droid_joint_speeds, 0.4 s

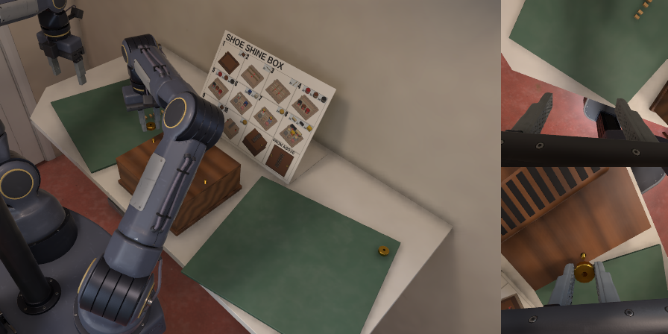R joints -26 55 41 70 -43 86 -172, 418 143 1060, 0 0 -100, -88 47 0, 25. L joints -2 0 -21 94 -19 80 -1, 356 407 1119, 0 0 -100, 26 -96 0, 80. Torso joints 530. Base. Camera -108 -627 1825, 55 44 -71, 66 -75 5

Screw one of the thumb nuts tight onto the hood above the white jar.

[0.03, 0.04, -0.03, 0.05, -0.03, -0.09, 0.01, 1.00, 0.00, 0.00, 0.00, 0.00, 0.00, 0.00, 0.00, 0.27, 0.000, 0.000, 0.000, 0.000]
